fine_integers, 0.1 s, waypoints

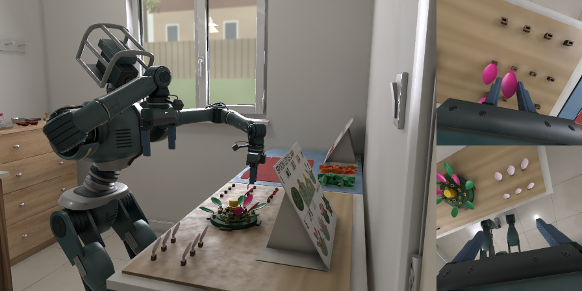R 377 -178 295, 0 0 -100, 0 -100 0, 110. L 445 355 82, -7 -1 -100, -21 98 0, 31. Base. Camera 1065 -1068 496, -48 86 -17, 88 48 0
37668,-17753,29528,31414,-3,-2,11000,44547,35471,8222,3304,-30547,89,3101,0,0,0

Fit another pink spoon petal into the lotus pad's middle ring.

37666,-17770,29526,31417,-2,-1,11000,44895,27938,10550,13278,-28005,287,2623,-100,-1,0
